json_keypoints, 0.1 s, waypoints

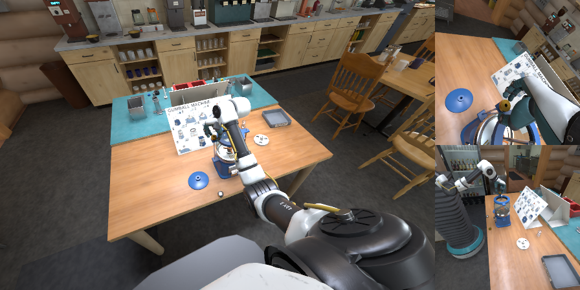R 565 -251 290, -1 0 -100, 89 47 0, 35, tips 16 22 124, 24 72 125, 6 71 125, -10 40 63, -21 40 57. Base. Head -25 48. Camera 63 -38 839, 61 -28 -74, -42 -91 0
{"arm": {"points": [565.8, -250.9, 410.1, 540.7, -263.4, 290.2, 589.5, -237.8, 290.0], "thumb": [15.6, 21.5, 124.5], "index": [24.1, 72.1, 125.4], "middle": [5.8, 71.1, 125.3], "ring": [-10.1, 40.3, 63.0], "little": [-21.5, 39.8, 56.7]}, "base": [0.0, 0.0, 0.000], "head": [-0.435, 0.838]}

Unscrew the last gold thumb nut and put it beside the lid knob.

{"arm": {"points": [566.3, -250.0, 409.9, 541.2, -238.0, 289.9, 590.8, -262.6, 289.8], "thumb": [15.8, 21.2, 124.6], "index": [24.1, 71.1, 125.4], "middle": [5.8, 71.3, 125.8], "ring": [-10.0, 40.3, 65.0], "little": [-21.5, 39.9, 58.6]}, "base": [0.0, -0.2, 0.000], "head": [-0.432, 0.839]}
